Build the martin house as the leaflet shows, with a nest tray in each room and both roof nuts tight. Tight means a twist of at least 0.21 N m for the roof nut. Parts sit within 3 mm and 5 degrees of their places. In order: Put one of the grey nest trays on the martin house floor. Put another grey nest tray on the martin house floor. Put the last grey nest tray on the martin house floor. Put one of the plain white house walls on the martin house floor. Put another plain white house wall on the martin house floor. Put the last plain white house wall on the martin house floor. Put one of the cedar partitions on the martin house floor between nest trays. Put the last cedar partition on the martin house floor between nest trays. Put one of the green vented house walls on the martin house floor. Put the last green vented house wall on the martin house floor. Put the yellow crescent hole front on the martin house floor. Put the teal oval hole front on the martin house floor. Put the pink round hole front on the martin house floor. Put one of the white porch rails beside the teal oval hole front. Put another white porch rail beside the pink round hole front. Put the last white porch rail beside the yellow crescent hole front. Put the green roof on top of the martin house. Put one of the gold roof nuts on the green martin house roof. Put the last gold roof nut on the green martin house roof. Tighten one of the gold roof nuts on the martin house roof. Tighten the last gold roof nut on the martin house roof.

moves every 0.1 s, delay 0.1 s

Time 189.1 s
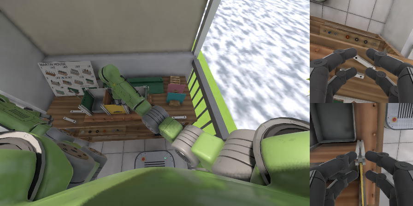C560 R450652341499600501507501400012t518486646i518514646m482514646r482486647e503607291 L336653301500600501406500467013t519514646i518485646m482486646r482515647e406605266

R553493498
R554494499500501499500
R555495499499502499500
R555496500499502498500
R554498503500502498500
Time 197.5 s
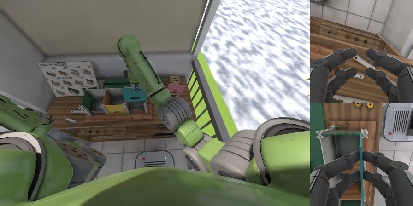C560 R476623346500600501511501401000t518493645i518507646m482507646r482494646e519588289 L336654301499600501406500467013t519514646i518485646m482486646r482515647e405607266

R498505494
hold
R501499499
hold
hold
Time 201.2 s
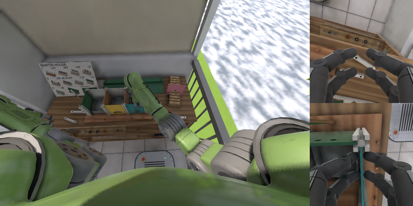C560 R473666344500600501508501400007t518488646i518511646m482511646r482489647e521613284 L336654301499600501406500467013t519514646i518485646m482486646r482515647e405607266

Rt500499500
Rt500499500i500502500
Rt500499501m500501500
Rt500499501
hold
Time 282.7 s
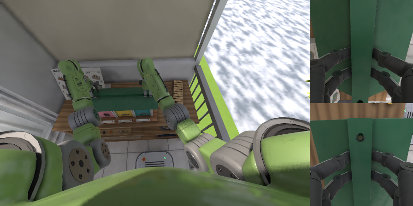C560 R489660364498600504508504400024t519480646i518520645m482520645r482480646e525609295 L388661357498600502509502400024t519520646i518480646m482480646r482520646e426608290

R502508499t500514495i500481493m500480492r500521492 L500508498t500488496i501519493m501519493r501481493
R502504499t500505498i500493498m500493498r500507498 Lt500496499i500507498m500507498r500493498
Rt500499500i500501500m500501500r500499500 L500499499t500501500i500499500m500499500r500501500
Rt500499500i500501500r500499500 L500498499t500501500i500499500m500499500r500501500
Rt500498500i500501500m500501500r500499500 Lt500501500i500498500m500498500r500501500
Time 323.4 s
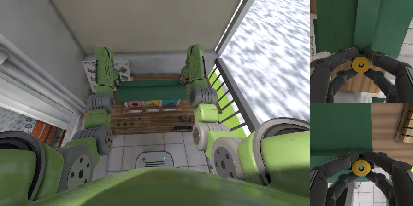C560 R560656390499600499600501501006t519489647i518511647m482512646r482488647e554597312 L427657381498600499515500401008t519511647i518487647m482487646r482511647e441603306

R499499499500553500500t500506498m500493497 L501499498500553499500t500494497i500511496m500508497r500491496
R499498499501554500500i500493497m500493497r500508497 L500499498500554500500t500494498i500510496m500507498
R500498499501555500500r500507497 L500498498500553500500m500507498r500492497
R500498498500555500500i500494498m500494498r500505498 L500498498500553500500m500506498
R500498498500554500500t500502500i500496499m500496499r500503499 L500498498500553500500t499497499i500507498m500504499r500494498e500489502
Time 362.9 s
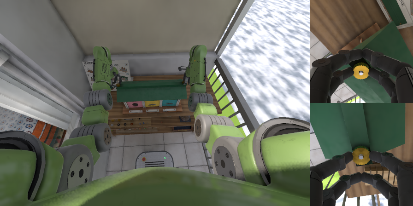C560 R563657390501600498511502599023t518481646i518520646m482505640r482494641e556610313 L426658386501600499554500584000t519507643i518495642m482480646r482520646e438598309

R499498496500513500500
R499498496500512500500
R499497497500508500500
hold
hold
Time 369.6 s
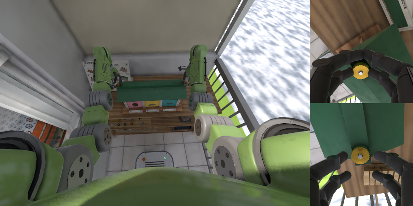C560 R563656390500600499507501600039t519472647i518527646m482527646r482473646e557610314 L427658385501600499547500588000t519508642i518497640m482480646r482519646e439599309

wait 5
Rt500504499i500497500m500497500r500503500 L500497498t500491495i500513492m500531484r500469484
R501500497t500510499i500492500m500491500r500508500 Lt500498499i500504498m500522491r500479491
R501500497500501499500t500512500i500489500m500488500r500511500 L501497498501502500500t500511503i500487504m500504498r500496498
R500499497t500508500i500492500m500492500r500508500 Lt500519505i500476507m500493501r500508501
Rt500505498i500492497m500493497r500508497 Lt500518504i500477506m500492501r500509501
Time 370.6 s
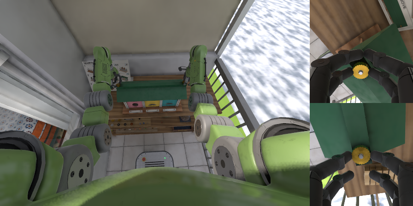C560 R563656390501600498508501600026t519480647i518521647m482518647r482482646e556610313 L427657385501600500549500587015t519518645i518487644m482478646r482521646e439599308

Rt500514493i500478490m500482491r500518491 L500499498m500492501r500510501
R499499499500501501500t500522489i500466482m500472485r500528485 L499501497499494500500m500496500r500505500
R499499499500502500500m500478488r500522488 L498501496499487500500m500499500r500501500
R499498497501506500500t500525489i500465483m500481491r500519491 L498499496500485500500
R499498496501511500500r500518491 L499499496500485500500i500499500
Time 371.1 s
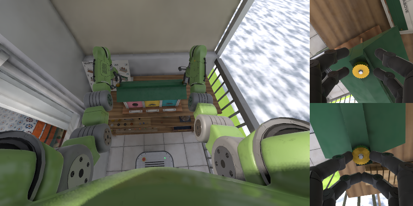C560 R563657389501600499513501599023t518481646i518520646m482505641r482495640e556611313 L426657385501600500535500594039t519528647i518473646m482472647r482529647e438600308

R499498496500513500500 L499499496500486500500
R499498497500512500500 L499500495500486500500
R499498497500508500500 L499500496500486500500
L500499496500487500500
L500499497500492500500
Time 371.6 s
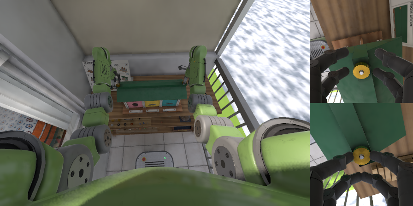C560 R563657389501600498528501596022t518482646i518520646m482505642r482495641e556612313 L425657384501600500509500600040t519528647i518472646m482472647r482528647e438602307

hold
hold
Ri499464482m500482489r500519489 Lt500497500i500503500m500503500r500497500
L500499499t500492500i500508500m500509500r500492500
Lt500488500i500512500m500512500r500488500
L501499498t500489500i500511500m500511500r500488500
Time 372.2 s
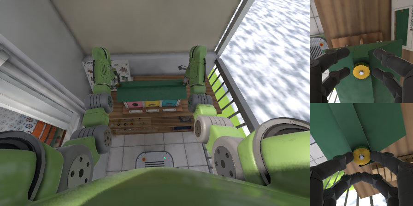C560 R563657389501600498528501596022t518482646i518520646m482505641r482495641e556611313 L425658384501600500507500600034t519525647i518475647m482475647r482525647e438602307

L501499498501501500500t500496498i500508497m500509497r500492497
Lt500491495i500516492m500520491r500481491
Lt500485491i500524487m500530484r500471485
L500499499500501499500t500485493i500521489m500532484r500469485
L500499499500506499500t500490495m500533483r500468484
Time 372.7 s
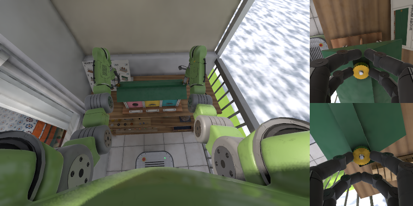C560 R563657389501600498528501596022t518482646i518520646m482505641r482495641e556611313 L425658384501600500508500600000t519509642i518496640m482481646r482519646e439602307

Ri499464481 L501498500500511500500r500468483
Ri499464481 L501498500500513500500
Ri499464481 L501499500500512500500
Ri498464482 L501498499501508500500
Ri498464481 Lm500533483
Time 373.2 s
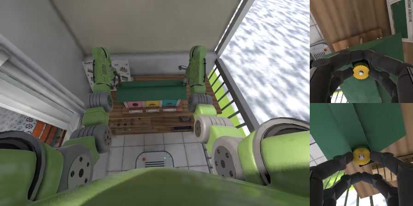C560 R563657389501600498528501596022t518482646i518520646m482505641r482495641e556612313 L426658385502600500526500596000t519508642i518497639m482481646r482519646e439601307

Ri498464481
Ri498464481 L501498498500501500500
Ri498464481
Ri498464481 L501498498500502500500
Ri498464481 L501499499500506500500
Ri498464481 L501499500500510500500
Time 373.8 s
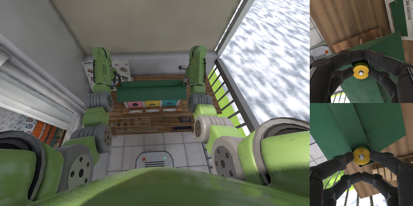C560 R563657389501600498528501596022t518482646i518520646m482505641r482495641e556612312 L426658385501600500529500596000t519508642i518497639m482481646r482519646e439601307

Ri498464481 L501499500500513500500
Ri498464481 L501499500500513500500
Ri498464481 L500498499501508500500
Ri498464481 L499498499501503500500
Ri497464481
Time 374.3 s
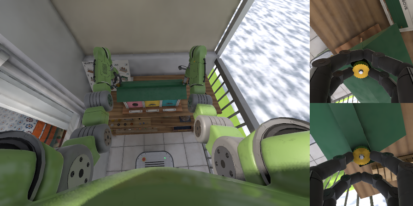C560 R563657389501600498528501596022t518482646i518520646m482505641r482495641e556611313 L427658385501600500545500589000t519508642i518497639m482481646r482519645e439600308

Ri497464481 L499499499500501500500
Ri497464481
Ri497464481 Lr500469484
Ri497464481
Ri497464481 L498498499t500492496i500511494m500531484r500470485
Ri497464481 Lt500501500i500499500m500519492r500482493
Ri497464481 L498497499t500513504i500483506m500501499r500500499
Ri497464481 L498497499501501500500t500519505i500475507m500492500r500509501
Ri497464481 Lm500491500r500510501
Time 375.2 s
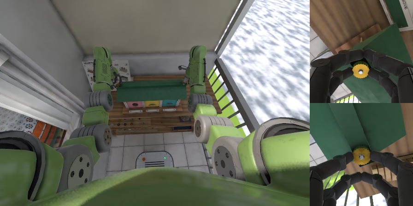C560 R563657389501600498528501596022t518482646i518520646m482505641r482495641e556611313 L427658385501600499546500589010t519516644i518489643m482479646r482520646e438599308

Ri497464481 Lm500492500r500509501
Ri497464481 L500499498500498500500m500497500r500504500
Ri497464481 L501500497500492500500r500501500
Ri496464481 L500500496500487500500m500501500r500499500
Ri496464481 L499500496500486500500
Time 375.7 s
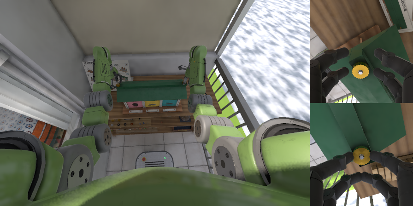C560 R563657389501600498528501596022t518482646i518520646m482505641r482495641e556612313 L426658385501600500542499591039t519527647i518472646m482471646r482529646e439600308

Ri496464481 L499499496500486500500
Ri496464481 L499499495500487500500
Ri496464481 L499499495500487500500
Ri496464481 L500499496500486500500
Ri496464481 L500498497500488500500
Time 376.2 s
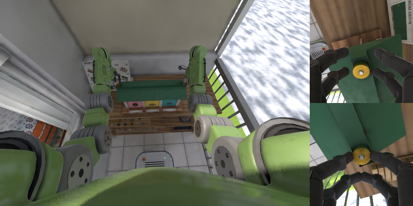C560 R563657389501600498528501596022t518482646i518520646m482505641r482495641e556611313 L426658384501600500514499599039t519527647i518472646m482472646r482528646e438602307

Ri496464481
Ri496464481 L500499498
Ri496464481
Ri496464481
Ri496464481 L500499498t500495500i500504500m500504500r500496500
Ri495464481 L500500498t500489500i500510500m500510500r500490500
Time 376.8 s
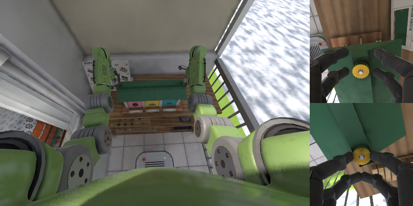C560 R563657389501600498528501596022t518482646i518520646m482505641r482495641e556611313 L426658384501600500506499600039t519527647i518472646m482472646r482528646e438602307

Ri495464481 Lt500488500i500512500m500511500r500488500
Ri495464481 L499500498t500494500i500510500m500511500r500489500
Ri495464481 L499499498500501500500t500496500i500505500m500499500r500501500
Ri495464481 Lt500498499i500502499m500504498r500496498
Ri495464481 Lt500494498i500507497m500511496r500488496
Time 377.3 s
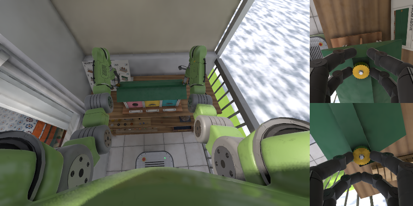C560 R563657389501600498528501596022t518482646i518520646m482505641r482495641e556612313 L425658384501600500507500600014t519515647i518485647m482478647r482521647e438602307

Ri495464481 Lt500490495i500514494m500518493r500481493
Ri495464481 L500499499500503500500t500486493i500519491m500525490r500474489
Rt501524489i495464481 L500499500500508500500t500490495i500513493m500524490r500475489
Ri495464481 L500498500500512500500t500494498i500508496m500523491r500477491
Ri495464481 L500498500500513500500m500522492r500478491
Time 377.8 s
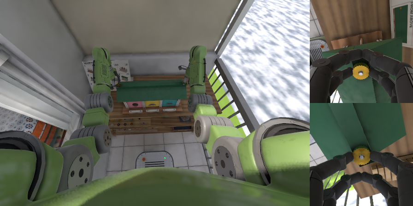C560 R563657389501600498528501596022t518482646i518520646m482505641r482495641e556611313 L425658385501600500515500599000t519506643i518495642m482480646r482519646e438602307

Ri495464481 L500499500500511500500t500495498i500507497m500521492
Ri495464481 L501499499500506500500t500496498i500506497m500520492r500480492
Ri494464481 Lt500497498i500505498m500519493r500481493
Ri494464481 Li500504498m500518493r500482493
Ri494464481 Lt500497499m500518494
Ri494464481 L500498498t500498499i500503499m500516494r500483494
Ri494464481 Lt500506501i500495501m500509497r500492497
Ri494464481 L500498498500501500500t500516503i500483504m500498500r500503500
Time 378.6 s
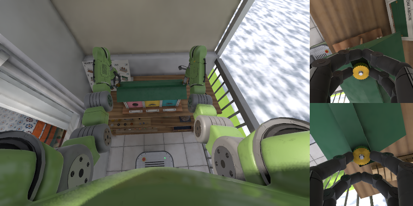C560 R563657389501600498528501596022t518482646i518520646m482505641r482495641e556611313 L426658385501600499527500596000t519507643i518494642m482480646r482519646e438600308

Ri494464481 Lt500520503i500479504m500493500r500508500
Ri494464481 L500498498501501500500i500483503m500492500r500509500
Ri494464481 L500499498
Ri494464481 L500500498500499500500m500497500r500503500
Ri494464481 L500500497500492500500
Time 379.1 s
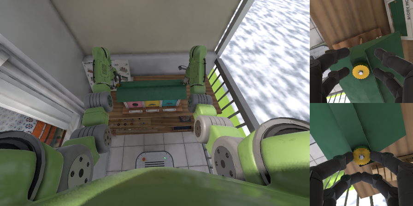C560 R563657389501600498528501596022t518482646i518520646m482505641r482495641e556612313 L426658385501600500527500596039t519528647i518473647m482472647r482529647e438601308

Ri494464481 L500500496500487500500r500499500
Ri494464481 L499499495500486500500
Ri494464481 L500499496500488500500m500501500
Ri494464481 L500499497500493500500
Ri494464480 L500499498
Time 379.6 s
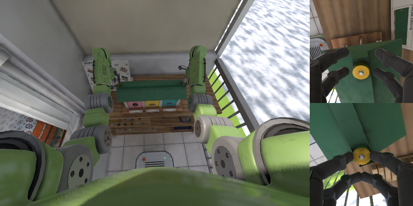C560 R563657389501600498528501596022t518482646i518520646m482505641r482495641e556611313 L425658384501600500507500600040t519528647i518472647m482472647r482528647e438602307

Ri493464481
Ri493464481
Ri493464481 Lt500496500i500505500m500504500r500496500
Ri493464481 L500498498t500490500i500510500m500510500r500490500
Ri493464480 L500497498500501500500t500488500i500512500m500512500r500488500
Ri493464480 Lt500496499i500503499m500503499r500497499
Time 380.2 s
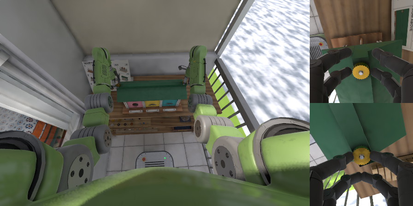C560 R563657389501600498528501596022t518482646i518520646m482505641r482495641e556611313 L425658384501600500507500600027t519521647i518479647m482478647r482522647e438602307

Ri493464480 Lt500494498i500511496m500511496r500489496
Ri493464481 Lt500488494i500521490m500524489r500476489
Rt502523489i493464481 Lt500480490i500530484m500534483r500466483
Ri493464481 L500498498500501500500i500522488m500533483r500467483
Ri493464481 L500498499501503500500t500490494i500514492
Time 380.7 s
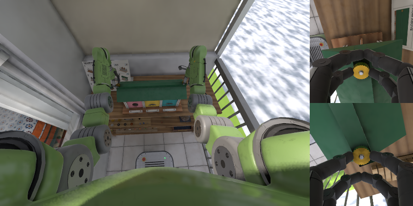C560 R563657389501600498528501596022t519482646i518520646m482505641r482495641e556611312 L425658384501600500508500600000t519508642i518498639m482481646r482520646e438602307

Ri493464481 L500498500501508500500t499490495
Ri493464481 L500497500500512500500
Rt500523490i493464481 L500498501500513500500
Ri493464481 L500498500500511500500t500490495
Ri493464481
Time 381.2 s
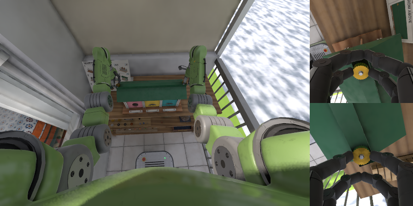C560 R563657389501600498528501596022t519482646i518520646m482505641r482495641e556611313 L426658385501600500526500596000t518508642i518498639m482481646r482519646e438601308

Ri493464481
Ri493464481
Ri493464481
Ri493464481
Rt500516494i497475490m500488494r500513494 Lt500491495i500512493m500531484r500469484
Rt500504499i499494499m500497499r500503499 L500498498500502499500t500499499i500501499m500520491r500480491
Rt500499500i500501500m500501500r500499500 L501497498t500513504i500483506m500501499r500499499
R500499498500501500500t500499500i500501500m500501500 Lt500520505i500473507m500491501r500510501
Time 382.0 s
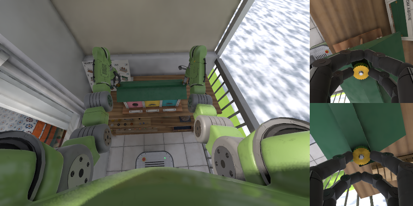C560 R563656389501600498529501596024t518480647i518521647m482506642r482494642e556611313 L426658385501600499528500596000t518510642i518497640m482480646r482520646e438600308

Rt500498499i500501499m500501499r500499499 Lt500518504m500489501r500511501
R501499498500501500500t500498500i500502500m500502500r500498500 L500499498500501500500m500490500r500510500
Rt500493500i500506500m500511502r500489502 Lm500496500r500504500
Rt500492501i500509500m500518504r500483504
Rt500494500i500506500m500517504r500483504 Lm500501500r500499500
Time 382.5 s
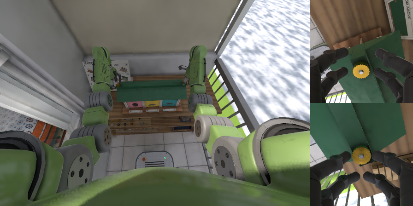C560 R563657389501600498530502595038t518473647i518527647m482516644r482484644e556611313 L426657385502600500529500596042t518529647i518471646m482470646r482530646e438600308

Ri500502500m500512502r500488502
Rr500493501
R499498498501499500500t500502500i500497500m500501501r500498501 L501500498t500498500i500502500m500503500r500497500
R496498500501493500500t500504499i500495499m500494499r500505499 L504500497t500496499i500505499m500505499r500495499
R494499501500488500500t500500501i500499500m500500501r500500501 L507500496t500499500i500500501m500501500r500500501
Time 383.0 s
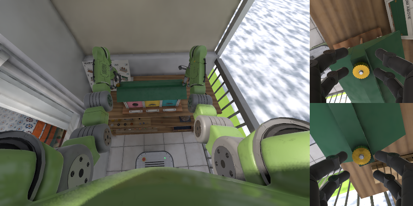C560 R563656389501600499528501596041t518472646i518528647m482527647r482472646e556612313 L426658385502600499529500596040t518528647i518472646m482471646r482528646e438600308

R493498502500485500500t500501500i500498500m500498500r500501500 L508500495501500501500t500499500i500501500m500502500r500499500
R492498502500484500500t500507499i500490498m500490498r500509498 L507500495t500493499i500510498m500510498r500490498
R493498501500487500500t500503500i500497500m500497500r500503500 L506499496t500497500i500503500m500502500r500497500
R495498499500492500500t500504501i500496501m500496501r500504501 L504499497t500496501i500504501m500504501r500496501
R498499498501496500500t500503501i500498501m500497501r500502501 L502499498t500497501i500503501m500502501r500497501
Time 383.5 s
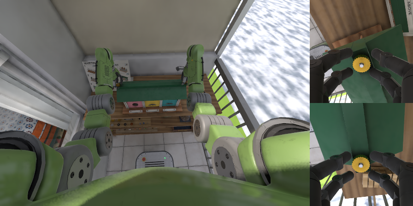C560 R559656390501600499503501600029t518477646i518522646m482520646r482478646e554610314 L430658384501600500529499596029t518523646i518478646m482478646r482522646e440603306

Rt500505500i500496500r500504500 L501499498500501500500t500495500
Rt500506500i500495500m500494500r500505500 L501500498t500494500i500505500m500505500r500495500
R501499498500501500500t500506500i500495500m500495500r500505500 L500500498t500494500i500505500m500505500r500495500
Rt500505500i500495500m500495500r500505500 Lt500495500i500505500r500495500
Rt500506500i500495500m500495500r500505500 L499499498500501500500t500494500i500505500m500505500r500495500
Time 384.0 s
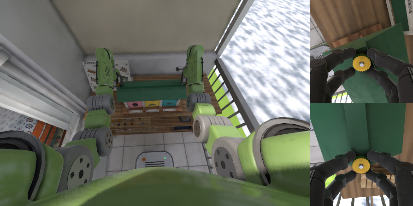C560 R559656390501600499501501600014t518485647i518516647m482513647r482485647e554610314 L430658383501600500530500595014t518514647i518485647m482484646r482516647e441603306

R499499498500501500500t500505500i500495500r500505500 L500499498i500505500m500505500r500495500
Rt500502499i500498499m500497499r500502499 Li500504500m500505500r500495500
R500500498t500508497i500489496m500488495r500511496 Lt500496498i500506498m500505498r500494498
R500500498500502500500t500509496i500487495m500485494r500514495 L500500498500502500500t500491496i500512495m500511495r500488495
R500499498500507500500i500489496m500488495r500511496 L500500498500507500500i500510495m500509495
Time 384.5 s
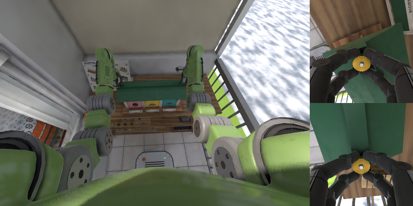C560 R558657390501600499503501600002t519491646i518509645m482508646r482490646e554611313 L430658383501600500531500595004t518510646i518490646m482489646r482511646e441603306

R499499498500511500500t500506498i500493497m500491496r500508497 L500499498500512500500i500509496m500509497
R499499498500514500500t499505498r500507497 L500498499500514500500i500507497m500506498r500492497
R499498498500513500500i500494498m500493497r500506497 L500498499500512500500t499496498i500506497
R499498498500507501500i500496498r500505498 L500498499500507500500t499497499i500506498r500493497
Rt499503499i500497499m500495498r500503499
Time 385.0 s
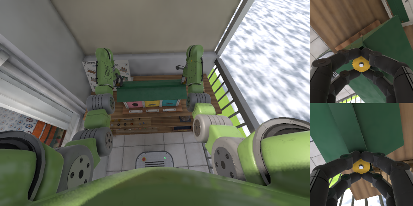C560 R558657390501600499523501597000t519492646i518507645m482508646r482493645e554611314 L430658383501600499550500587000t519506645i518492645m482492645r482510646e441602306

Rt500502499i500498499m500496498r500502499 Lm500504498
Ri500499500m500497499 L499498498t499499499i500505498m500503499r500494498
R499499498500503500500t500502499i500500501m500497499r500501500 L499498498501503500500t499500500i500504499m500502500r500496499
R499499498500509500500 L499498498500509500500t499500500i500503499m500501500
R499499498500514500500m500498499 L500498498500514500500t499500500i500502499r500497499
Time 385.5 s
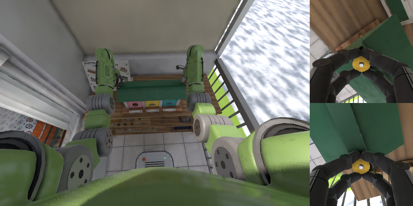C560 R558657390500600499526501596000t519491646i518507645m482508646r482493645e554610314 L430658383500600500553500585000t519507645i518491646m482492645r482510646e441602306

R499499498500516500500t499501500i500501500r500499500 L500499498500516500500t499501500i500502499m500499500
R499499498500515500500i500502500m500498499 L500499499500515500500r500498499
R499499498500509500500i500503501m500498500r500497501 Lt499502501i500501500m500497501
Rt500501500m500499500 L500498498500503500500i500502500m500498501
Ri500504501 Lt499500500i500503499r500497499
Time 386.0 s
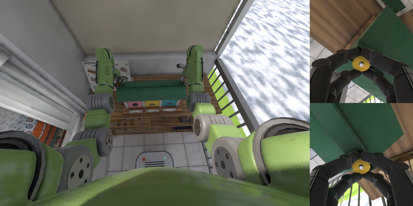C560 R559657391500600498546501589000t519491646i518506645m482510646r482494645e554611314 L430658383500600499570500572001t519506645i518490646m482493645r482510646e441601306

Lt499500500i500503499r500498499
R499498499501503500500 L500499499i500502500m500498501r500499500
R499498498501509500500t499500500m500499500 Lt499501501i500501500
R499498498500514500500
R499498499500517500500t500501500m500497500r500496502 Lm500499500
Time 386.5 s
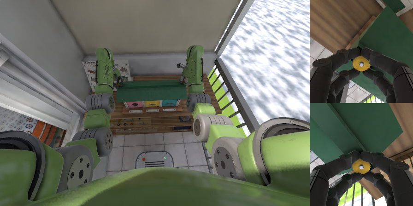C560 R559657391500600499553501585000t519490647i518506645m482510647r482495645e554611314 L430658383500600499570500571001t519507646i518490647m482490646r482511647e441601306

R499498499500515500500r500495502
R499498499500509500500i500504502
Rm500497499
Lr500499500
hold
Lt499498499i500505498m500505498r500495498
L500500498t499491495i500516492m500516493r500484492
Lt499483490i500527484m500527485r500473484
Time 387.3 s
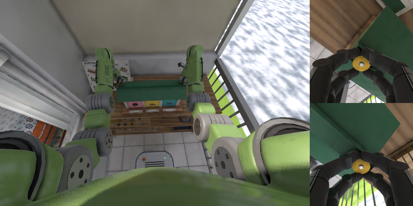C560 R559657391500600498565501576000t519490647i518506645m482510647r482495645e554611314 L430658383500600499570500571000t519506646i518491646m482490646r482510646e441601306

Lt499479487i500532479m500531480r500468479
L499499498500503500500t499482490i500528483m500525485r500473484
L499498498500508500500t499486493i500523488m500519490r500479489
L499498499500513500500t499488493i500522488m500518490r500480489
L500499499500516500500t498487493i500523488m500519490r500478489
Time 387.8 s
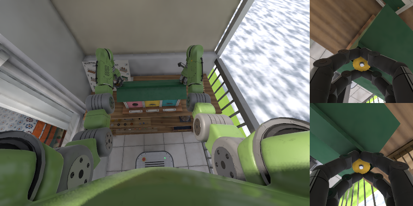C560 R559657391500600498565501576000t519490647i518506645m482510647r482495645e554611314 L430658382500600499576500565000t520503644i518492645m482496644r482507645e441600306

L500499499501515500500t498484491i500527484m500522487r500475485
Lt498483490i500530482m500524485r500472483
L499499499500503499500t498482489i500532480m500526483r500469481
Lt498482489
hold
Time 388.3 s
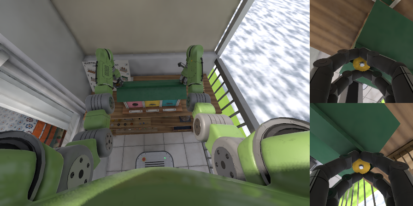C560 R559657391500600498565501576000t519490647i518506645m482510647r482495645e554611314 L430658382501600499585500552000t520502644i518492646m482497644r482507645e440600306

L500499499500502500500
L500499499500509500500
L500499499500515500500
L500498499500517500500i500533479
L500498500500515500500r500468480
